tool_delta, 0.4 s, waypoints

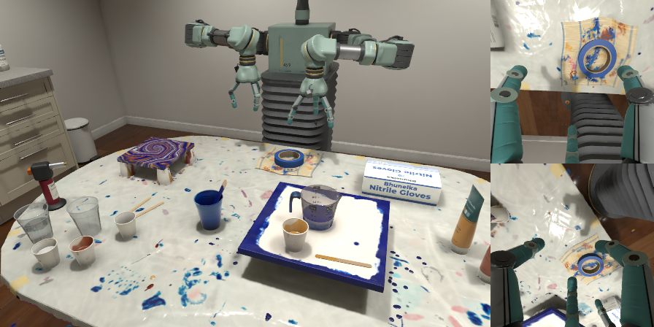R -1 386 1220, 0 100 0, 100 0 -5, 85, tips 0 -56 147, 41 24 147, -41 24 147. L 223 416 1117, 0 100 0, -99 0 -17, 142, tips 0 82 147, 71 -41 147, -71 -41 147. Camera 1336, -2 47 88, 100 4 0

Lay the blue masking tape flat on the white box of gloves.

R536498535500500480467t500516500i483491500m517491500 L487576561499500468500
